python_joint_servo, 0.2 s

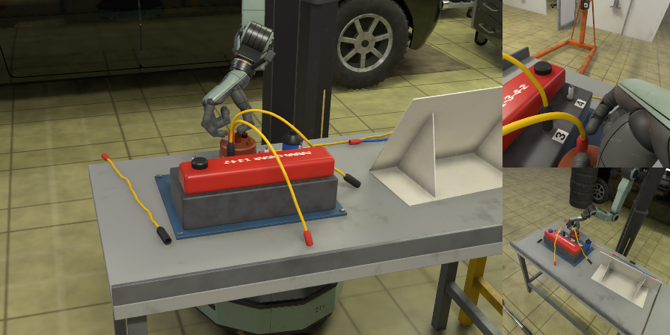R joints -51 1 118 -24 -85 74, 454 356 137, 10 42 -90, 94 -33 -6, 17, tips 23 29 129, 24 77 130, 8 53 82, -13 50 73. Torso joints 680. Base. Camera 1418 1545 843, -58 -67 -46, -76 65 2
arm.servo_j([-0.888, 0.026, 2.055, -0.426, -1.491, 1.294])
arm.gripper.move(0.017)
arm.move_thumb(0.023, 0.029, 0.129)
arm.move_index(0.024, 0.077, 0.130)
arm.move_middle(0.008, 0.053, 0.082)
arm.move_ring(-0.013, 0.050, 0.073)
torso.move(0.680)
base.move(0.000, 0.000, 0.000)

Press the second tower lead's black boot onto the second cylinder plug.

arm.servo_j([-0.872, -0.005, 2.125, -0.417, -1.520, 1.266])
arm.gripper.move(0.019)
arm.move_thumb(0.022, 0.029, 0.129)
arm.move_index(0.023, 0.082, 0.131)
arm.move_middle(0.008, 0.053, 0.088)
arm.move_ring(-0.013, 0.049, 0.079)
